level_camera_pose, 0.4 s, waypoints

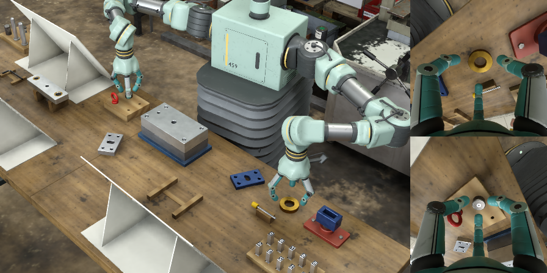R -272 1185 1729, 0 100 0, 93 0 -36, 39, tips 0 -28 147, 24 14 147, -24 14 147. L 259 1191 1207, 0 100 0, 72 0 -69, 76, tips 0 46 146, 40 -23 147, -40 -23 147. Camera 1243, 0 63 78, 100 -1 0
R432796682500600500593500464039t500500500i500500500m500500500 L565798552500600500572500431076t500500500i500500500m500500500

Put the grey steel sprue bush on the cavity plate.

R432799682500600499593500464040m499500500
